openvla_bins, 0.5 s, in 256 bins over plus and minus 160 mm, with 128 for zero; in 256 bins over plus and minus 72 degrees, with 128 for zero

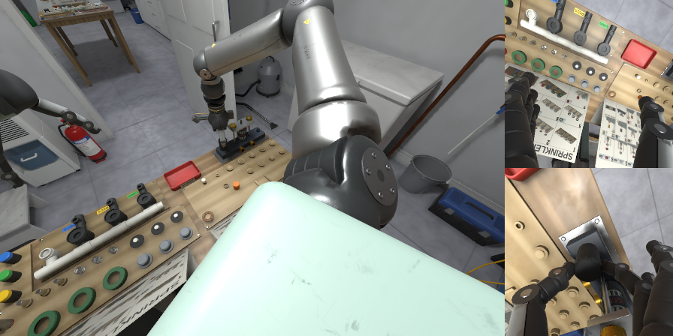R -127 -121 777, 0 62 79, -25 -76 60, 29, tips 0 -25 145, 23 78 145, 0 22 146, -23 78 145. L -387 -38 358, 0 62 79, 54 -66 52, 126, tips 0 76 145, 23 -74 147, 0 -74 147, -23 -74 147. Camera 622, 0 -62 -79

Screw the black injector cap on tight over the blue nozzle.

128 128 128 128 132 133 68 128 115 131 128 128 128 128 144 133 128 128 128 128 128 128 128 128 128 255 128 128 128 128 128 128 128 128 128 128 128 128
